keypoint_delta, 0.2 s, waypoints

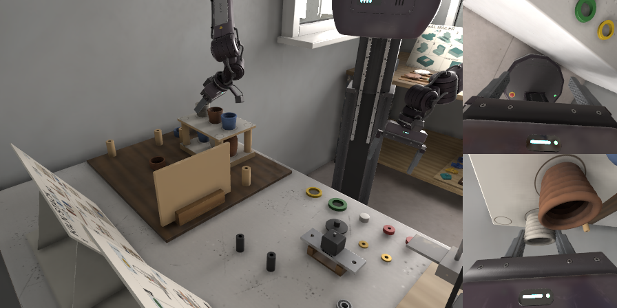R -113 447 1162, -57 77 29, -46 0 -89, 50. L 483 533 889, -26 96 -11, -90 -20 40, 110. Base. Camera 1322, -1 49 87, 100 1 0

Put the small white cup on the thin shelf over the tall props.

R501501500505501512493500485 L500500500 B500500500
